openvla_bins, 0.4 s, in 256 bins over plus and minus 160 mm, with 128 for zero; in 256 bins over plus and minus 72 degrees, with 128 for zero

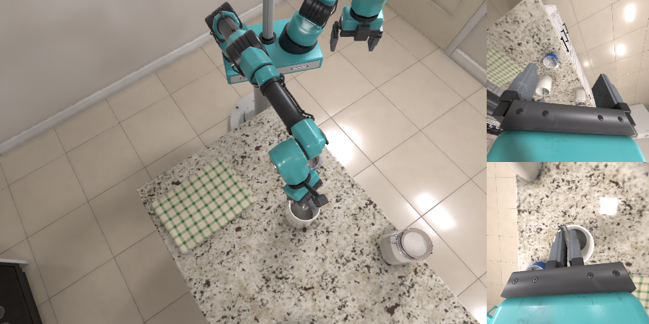R 202 119 876, 47 68 55, -71 67 -22, 7. L 304 -332 830, 5 37 93, 100 2 -7, 94. Camera 1072, -6 -37 -93

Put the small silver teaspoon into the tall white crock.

129 143 167 128 128 128 0 128 128 128 128 128 128 255
